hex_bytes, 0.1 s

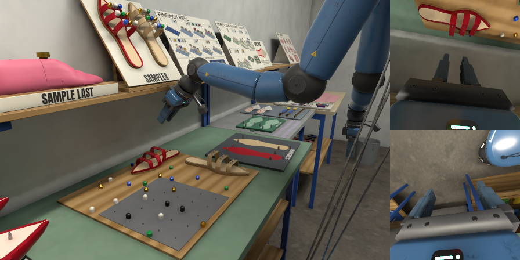R 743 464 1208, 0 100 0, -53 0 -85, 94. L -108 227 926, -54 77 36, -56 0 -83, 28. Base. Camera 1243, 0 28 96, 100 0 0

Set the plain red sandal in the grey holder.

800800800800800800000800800800800800800B4380D7E7800
